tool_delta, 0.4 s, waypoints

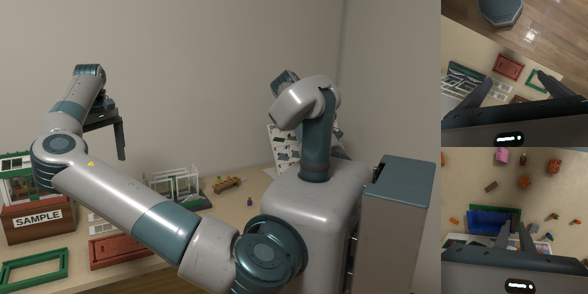R 461 666 1460, 1 100 0, -94 0 -35, 24. L -362 397 939, 0 100 0, -55 0 -83, 128. Base. Camera 1561, -1 35 94, 100 2 0

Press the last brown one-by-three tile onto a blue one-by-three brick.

R548514469500499546500 L500500500500500500500 B500500500
